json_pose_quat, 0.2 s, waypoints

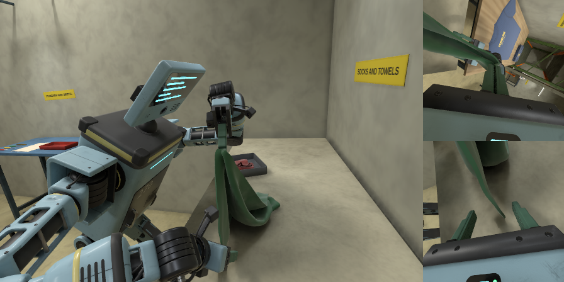R 453 -252 905, 14 75 -65, 98 -19 0, 74. L 464 -172 1162, 14 -81 -57, 10 -57 82, 3. Base. Camera 595 -671 1326, -29 92 -28, 96 28 -9
{"right": {"position": [0.453, -0.252, 0.905], "rotation": [0.267, -0.701, -0.577, -0.323], "gripper": 0.074}, "left": {"position": [0.464, -0.172, 1.162], "rotation": [0.460, 0.884, 0.076, 0.041], "gripper": 0.003}, "base": [0.000, 0.000, 0.000]}

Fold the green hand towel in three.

{"right": {"position": [0.453, -0.251, 0.905], "gripper": 0.037}, "left": {"position": [0.465, -0.172, 1.162], "rotation": [0.460, 0.884, 0.075, 0.041], "gripper": 0.000}}
